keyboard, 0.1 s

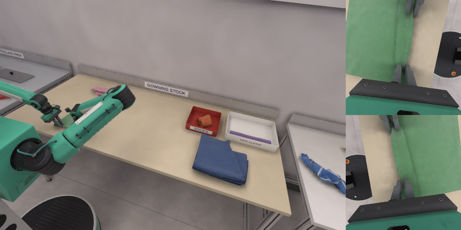R -555 879 892, -24 94 23, 29 -15 95, 11. L -707 880 936, 33 94 5, -30 15 -94, 11. Base. Camera 901, 4 62 78, 100 -7 0

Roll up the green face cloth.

R> r1 w1 k1 x3 L> d1 r1 w1 k1 j1 x3
